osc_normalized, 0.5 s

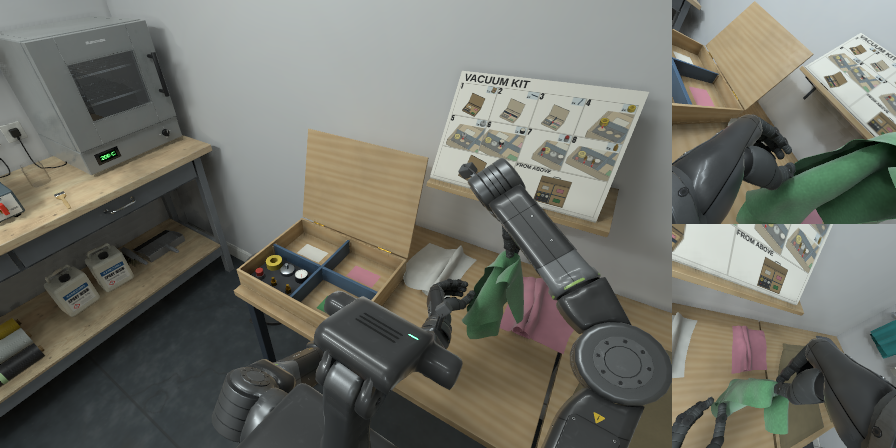R 585 -66 365, 0 0 -100, 82 -57 0, 0, tips 14 39 126, 16 52 126, 7 45 63, -10 43 56, -22 42 51. L 573 7 210, 88 -46 -14, -47 -89 0, 12, tips 15 -33 124, 21 -60 125, 4 -60 125, -12 -61 122, -28 -63 110. Base. Camera -95 -133 903, 62 50 -60, 59 -81 -6

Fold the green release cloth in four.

[0.000, 0.000, 0.000, 0.000, 0.000, 0.000, 1.00, 0.000, 0.000, 0.000, 0.000, 0.000, 0.000, 0.000, 0.000, 0.000, 0.000, 0.000, 0.000, 0.000, 0.000, 0.000, 0.000, 0.000, 0.000, 0.000, 0.000, 0.000, 0.74, 0.000, 0.000, 0.000, 0.000, 0.000, 0.000, 0.000, 0.000, 0.000, 0.000, 0.000, 0.000, 0.000, 0.000, 0.000, 0.000, 0.000, 0.000]
